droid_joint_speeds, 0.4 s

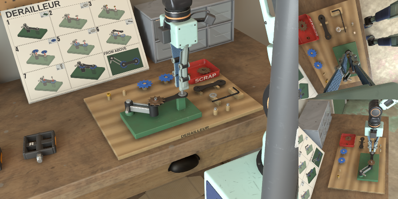R joints -7 15 -3 117 1 48 94, 439 38 998, 0 0 -100, -100 0 0, 12. Torso joints 374. Base. Camera -425 452 1555, 79 -29 -53, -40 -91 -9

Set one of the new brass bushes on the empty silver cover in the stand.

[0.00, 0.03, 0.00, 0.02, 0.00, -0.05, 0.00, 0.94, 0.000, 0.000, 0.000, 0.000]
